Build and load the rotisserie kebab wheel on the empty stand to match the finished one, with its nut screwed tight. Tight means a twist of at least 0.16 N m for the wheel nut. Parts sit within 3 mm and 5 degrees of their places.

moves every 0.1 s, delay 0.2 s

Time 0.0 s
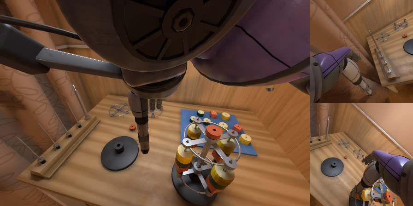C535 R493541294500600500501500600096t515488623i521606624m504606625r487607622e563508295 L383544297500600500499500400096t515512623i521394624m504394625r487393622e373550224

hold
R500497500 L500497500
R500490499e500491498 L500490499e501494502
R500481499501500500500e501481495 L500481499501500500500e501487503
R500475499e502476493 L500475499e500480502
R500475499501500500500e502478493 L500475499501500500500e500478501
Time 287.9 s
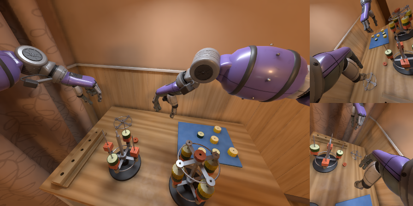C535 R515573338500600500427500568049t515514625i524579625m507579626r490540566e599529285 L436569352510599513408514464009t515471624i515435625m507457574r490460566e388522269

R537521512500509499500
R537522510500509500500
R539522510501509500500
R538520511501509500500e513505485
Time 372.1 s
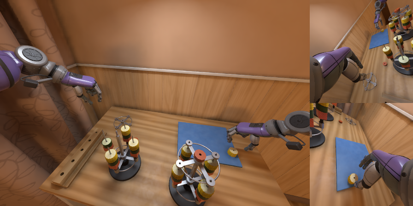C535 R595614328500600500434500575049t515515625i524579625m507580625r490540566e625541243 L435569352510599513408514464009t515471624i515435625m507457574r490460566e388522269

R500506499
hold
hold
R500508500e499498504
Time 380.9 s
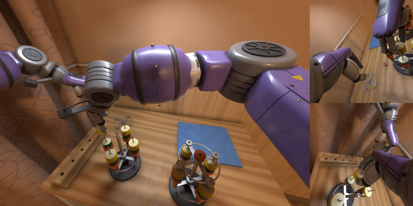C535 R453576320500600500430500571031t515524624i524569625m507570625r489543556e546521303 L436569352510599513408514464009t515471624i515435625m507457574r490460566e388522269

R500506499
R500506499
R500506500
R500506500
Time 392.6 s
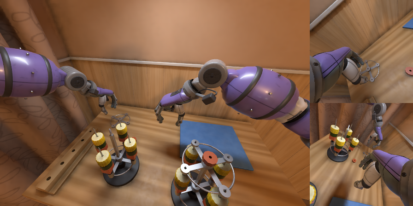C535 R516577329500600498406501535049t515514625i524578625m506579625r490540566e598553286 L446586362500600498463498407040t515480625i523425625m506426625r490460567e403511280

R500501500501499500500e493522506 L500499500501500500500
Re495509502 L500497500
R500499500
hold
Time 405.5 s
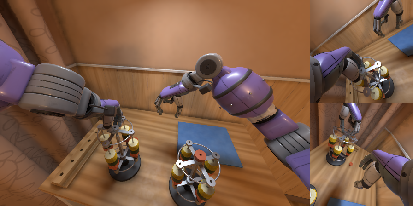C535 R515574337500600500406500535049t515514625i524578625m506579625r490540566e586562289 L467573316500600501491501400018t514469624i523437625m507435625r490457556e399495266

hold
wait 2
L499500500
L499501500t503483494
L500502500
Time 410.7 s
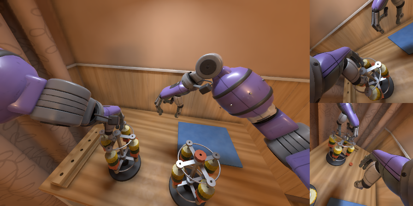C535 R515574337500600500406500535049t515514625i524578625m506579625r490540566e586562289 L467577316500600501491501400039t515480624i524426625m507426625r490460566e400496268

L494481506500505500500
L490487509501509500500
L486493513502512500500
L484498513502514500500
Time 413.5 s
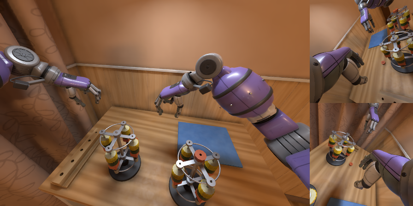C535 R514574337500600500406500535049t515514625i524578625m506579625r490540566e586562289 L432569349510599512408514464039t515480624i524426625m507426625r490460566e387520266

hold
hold
Re509487500
Re517473499
Re518467498
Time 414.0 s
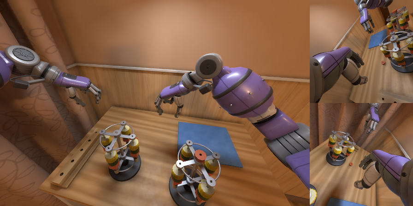C535 R514575337500600500406500535049t515514625i524578625m506579625r490540566e588560290 L432569349510599513408514464039t515480624i524426625m507426625r490460566e387520266

Re515467497
R500500500e512468497
Re510468497
Re508469497
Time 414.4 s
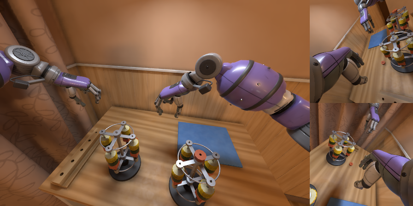C535 R514574337500600500406500535049t515514625i524578625m506579625r490540566e594546289 L432569349510599513408514464039t515480624i524426625m507426625r490460566e387520266

Re505468497
Re503469497
Re501470497
Re499470497
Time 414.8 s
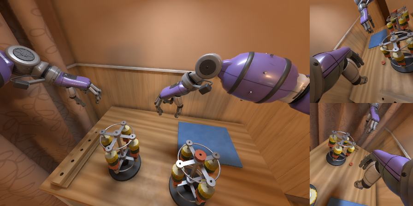C535 R514574337500600500406500535049t515514625i524578625m506579625r490540566e597532287 L432569349510599513408514464039t515480624i524426625m507426625r490460566e387520266

Re497469496
Re495470496
Re493471496
Re491472497
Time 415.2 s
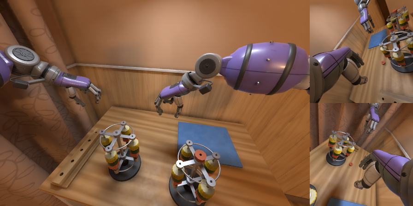C535 R514574337500600500406500535049t515514625i524578625m506579625r490540566e596522286 L432569349510599513408514464039t515480624i524426625m507426625r490460566e387520266

Re489472496
Re488474496
Re491481497
hold
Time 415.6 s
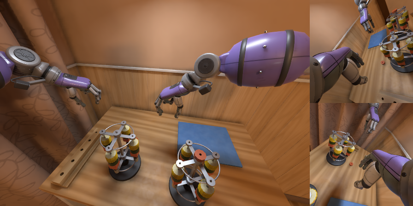C535 R514574338500600500406500535049t515514625i524578625m506579625r490540566e591506284 L432568349510599513408514464039t515480624i524426625m507426625r490460566e387519266

hold
hold
hold
hold
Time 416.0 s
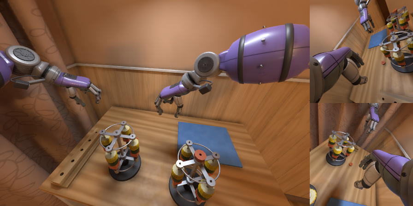C535 R515575338500600500406500535049t515514625i524578625m506579625r490540566e590505284 L432569349510599513408514464039t515480624i524426625m507426625r490460566e387520266

Rt500497500i499505501m499494498
Rt500488501i497514502m499481487
Rt500480500i495521500m499470469
Rt500478498i494520497m500473456
Ri494513497m501486466
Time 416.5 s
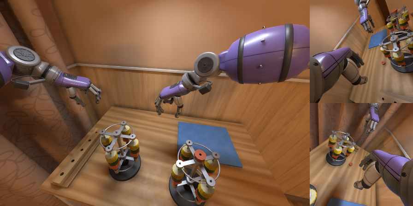C535 R514575338500600500406500535055t515506626i522589627m505564616r490540566e590505284 L432569349510599513408514464039t515480624i524426625m507426625r490460566e387520266

Rt500493498
Rm501499494
hold
Rm500500499
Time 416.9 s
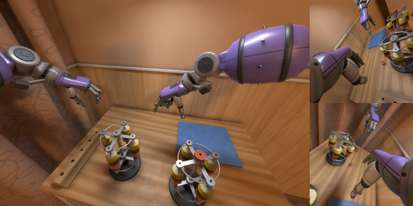C535 R514575338500600500406500535071t515488623i515606624m506544576r490540566e590505284 L432569349510599513408514464039t515480624i524426625m507426625r490460566e387520266

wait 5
R497501501t500508502i500491502
R494503502t500513502i500486502
R490505504t500516501i500484501e495509508
R487507505500499500500t500511500i500488500
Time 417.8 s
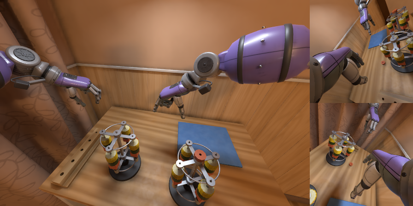C535 R514575338500600500406500535064t515492624i515600625m506543575r490540566e589505285 L432569349510599513408514464039t515480624i524426625m507426625r490460566e387520266

R484509506t500509500i500489500 L500500500
R479510508501499500500t500511500i500488500
R476512509501499500500t500502500i500499500
R474513510500499500500t500506500i500496500m500500498r500500499
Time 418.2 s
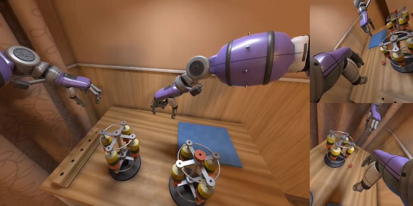C535 R507578340500600500406500534040t515508625i515583625m506543575r490540566e584509290 L432569349510599513408514464039t515480624i524426625m507426625r490460566e387520266

R473515511500499500500t500501500i500497500m500500499r500500501e474509515
R474515510500498500500t500503500r500500501e474509514
R474515509t500504500m500500501e475511512
R473515509501499501500t500501500i500498500e475513511
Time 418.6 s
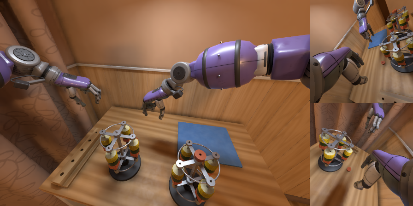C535 R496585345500600499405501532032t515513625i515577626m506543573r490540566e572513297 L432569349510599513408514464039t515480624i524426625m507426625r490460566e387520266

R474518508t500505499i500493499m500500499r500500499
R477524506500499500500t500501500i500499500m500501500r500500499
R480525505t500501500i500502500m500500501r500501500
R483527502m500500501r500500501e485523506
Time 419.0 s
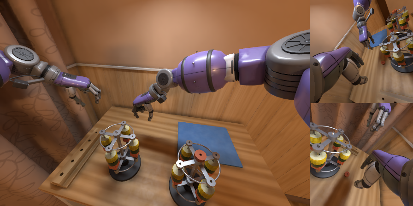C535 R485592348500600499405500530025t515517624i515573625m506543573r490540566e562520301 L432569349510599513408514464039t515480624i524426625m507426625r490460566e387520266

R488528499
R492528498
R493525497
R494520497
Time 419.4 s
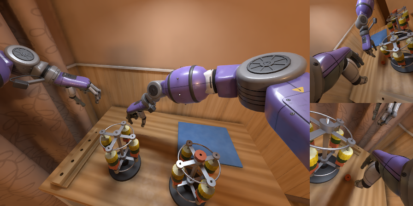C535 R478604349500600499405500530028t515517625i515576625m506544574r490540566e556529303 L432569349510599513408514464039t515480624i524426625m507426625r490460566e387520266

R495517497
R496515498
R497511498
R498507499
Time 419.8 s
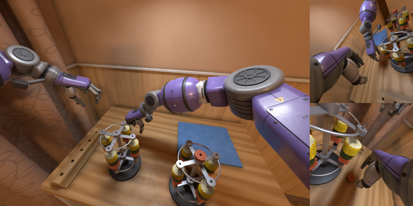C535 R475613348500600500405500530028t515517625i515576625m506544574r490540567e553534304 L432569349510599513408514464039t515480624i524426625m507426625r490460566e387520266

R499504500
R499502500
hold
hold
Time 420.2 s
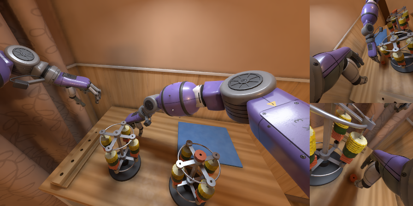C535 R475616347500600500405500530028t515517625i515576625m506544574r490540567e553536304 L432569349510599513408514464039t515480624i524426625m507426625r490460566e387520266

hold
R500502500
R500504500
R500505500
R500505500
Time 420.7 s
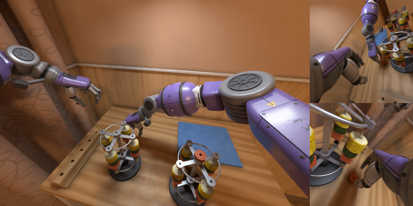C535 R474616347500600500405500530028t515517625i515576625m506544574r490540567e553536304 L432569349510599513408514464039t515480624i524426625m507426625r490460566e387520266

R500506500
R500506500500499500500
R500505500
R500505500
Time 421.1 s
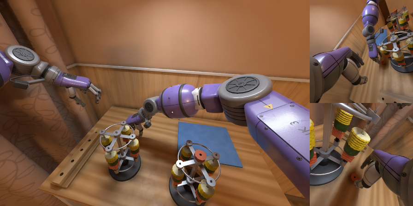C535 R474619347500600500405500530028t515517625i515576625m506544574r490540567e552539304 L432569349510599513408514464039t515480624i524426625m507426625r490460566e387520266

R500505500
R500506500e498500500
R500506500e498500500
R500506500
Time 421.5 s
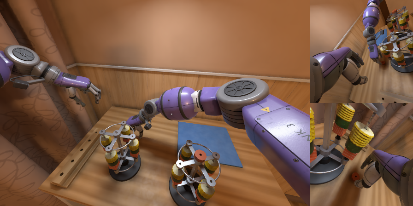C535 R474621347500600500404500529028t515517625i515576625m506544574r490540567e552540304 L432569349510599513408514464039t515480624i524426625m507426625r490460566e387520266

R501506500
R500506500
R500506500
R500506500
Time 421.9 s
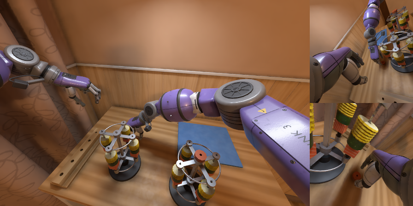C535 R475623347500600500404500529028t515517625i515576625m506544574r490540567e551541304 L432568349510599513408514464039t515480624i524426625m507426625r490460566e387520266

R500505500
R499505499
R499506499
R500506500
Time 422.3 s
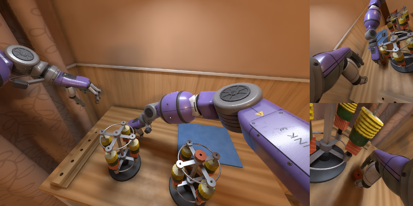C535 R474626347500600500404500529028t515517625i515576625m506544574r490540567e551543304 L432569349510599513408514464039t515480624i524426625m507426625r490460566e387520266

R500505500501499500500
R500505500
R500504500
hold
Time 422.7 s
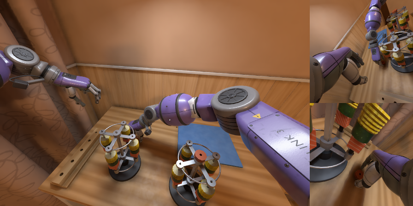C535 R474628347500600500404500528028t515517625i515576625m506544574r490540567e550545304 L432569349510599513408514464039t515480624i524426625m507426625r490460566e387520266

hold
Rt500503500i500498500
Rt500508500i500493500
Rt500512500i500488500
Rt500505499i500496499m500500499r500500499
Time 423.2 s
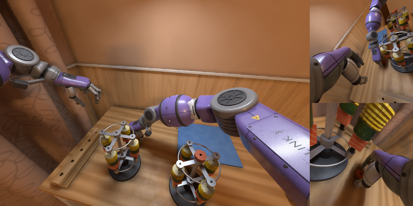C535 R474629347500600500404500528025t515518625i515575625m506544574r490540567e550546304 L432569349510599513408514464039t515480624i524426625m507426625r490460566e387520266

Ri500499500m499500500
Rt500504499i500496499
Rt500508499i501491499m500500498r500500498
Rt501512498i502487497m501500497r500500497
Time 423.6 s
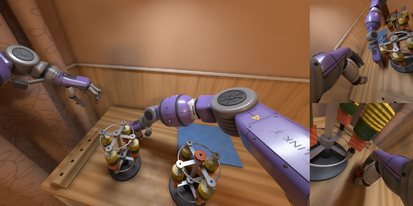C535 R474629347500600500404500528016t515525624i515570625m506543574r490540566e550546304 L432569349510599513408514464039t515480624i524426625m507426625r490460566e387520266

Rm501500497r500500497
Ri501488497m500500497r500500497
Rt501512497m500500497r500500497
Rm500500497r500500497
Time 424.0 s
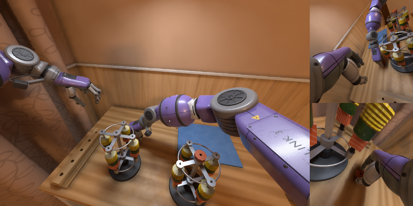C535 R474629347500600500404500528014t515526624i516567625m507543571r490540563e550546304 L432569349510599513408514464039t515480624i524426625m507426625r490460566e387520266

hold
Rm500500497r500501497
R500497501
R500494501m500500497r500501498
